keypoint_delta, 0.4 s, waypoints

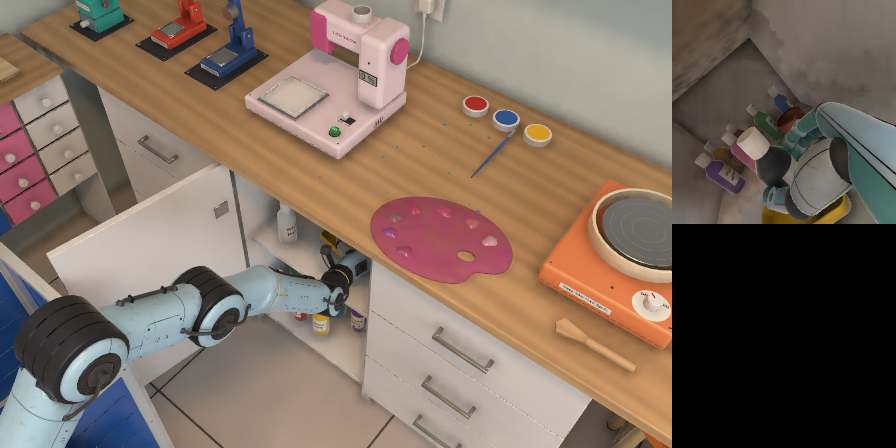R 50 1264 1062, -18 29 94, 98 0 19, 44, tips 19 24 148, 24 85 149, 4 85 149, -15 83 144, -33 81 130. Camera 1365, 0 76 65, 100 0 0

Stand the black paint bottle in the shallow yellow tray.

R476514493516499503488499497t501519496i501489498m500492499r500498500l500500500
